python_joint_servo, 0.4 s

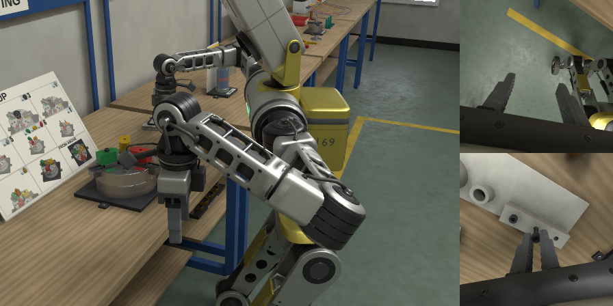R joints 89 86 -89 118 -90 90 5, 344 -382 77, 0 0 -100, -45 89 0, 12. L joints 85 99 -55 122 108 -115 19, 260 420 222, 0 0 -100, -13 -99 0, 62. Torso joints 394. Base. Camera 210 1190 725, -4 -90 -43, -100 4 2
right.servo_j([1.555, 1.509, -1.561, 2.066, -1.573, 1.563, 0.088])
right.gripper.move(0.012)
left.servo_j([1.484, 1.728, -0.952, 2.121, 1.881, -2.010, 0.332])
left.gripper.move(0.062)
torso.move(0.394)
base.move(0.000, 0.000, 0.000)

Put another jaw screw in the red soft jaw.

right.servo_j([1.682, 1.436, -1.542, 2.088, -1.488, 1.683, -0.143])
right.gripper.move(0.000)
left.servo_j([1.515, 1.730, -0.987, 2.125, 1.876, -2.007, 0.331])
torso.move(0.396)
